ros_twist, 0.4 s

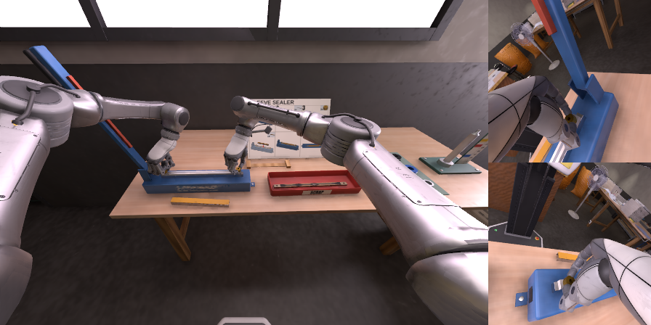R 635 26 91, 0 0 -100, -83 56 0, 4, tips 17 36 122, 19 65 123, 7 47 77, -11 43 69. L 625 323 92, 0 0 -100, 82 -57 0, 4, tips 17 -35 122, 18 -65 123, 7 -47 77, -11 -44 69. Base. Head 0 40. Camera 143 2 550, 76 0 -65, 0 -100 0

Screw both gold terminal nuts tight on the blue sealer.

right_twist: {linear: {x: 0.000, y: -0.002, z: 0.000}, angular: {x: -0.01, y: 0.01, z: -1.10}}
right_gripper: {position: 0.000}
right_thumb: {thumb_x: 0.001, thumb_y: -0.001, thumb_z: 0.003}
right_index: {index_x: 0.000, index_y: 0.000, index_z: 0.003}
right_middle: {middle_x: 0.000, middle_y: 0.000, middle_z: -0.010}
right_ring: {ring_x: 0.000, ring_y: 0.000, ring_z: -0.010}
left_twist: {linear: {x: 0.000, y: 0.000, z: 0.001}, angular: {x: -0.01, y: -0.02, z: -1.09}}
left_gripper: {position: 0.000}
left_thumb: {thumb_x: 0.000, thumb_y: 0.000, thumb_z: 0.000}
left_index: {index_x: 0.000, index_y: 0.000, index_z: 0.000}
left_middle: {middle_x: 0.000, middle_y: 0.000, middle_z: -0.006}
left_ring: {ring_x: 0.000, ring_y: -0.001, ring_z: -0.009}
cmd_vel: {linear: {x: 0.000, y: 0.000}, angular: {z: 0.000}}
head: {pan: 0.00, tilt: 0.00}
